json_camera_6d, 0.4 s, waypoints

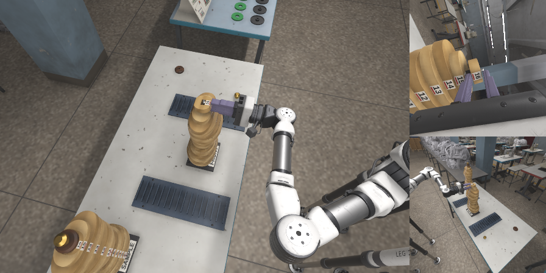R 33 -101 800, -97 -22 11, 1 -48 -88, 25. Base. Camera 1057, 1 -48 -88
{"arm": {"position": [0.033, -0.101, 0.800], "rotation": [-0.252, 0.849, -0.464, 0.007, -0.478, -0.878], "gripper": 0.025}, "base": [0.000, 0.000, 0.000]}

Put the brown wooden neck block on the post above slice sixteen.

{"arm": {"position": [0.053, -0.098, 0.801], "rotation": [-0.257, 0.847, -0.466, 0.002, -0.482, -0.876], "gripper": 0.036}, "base": [0.000, 0.000, 0.000]}
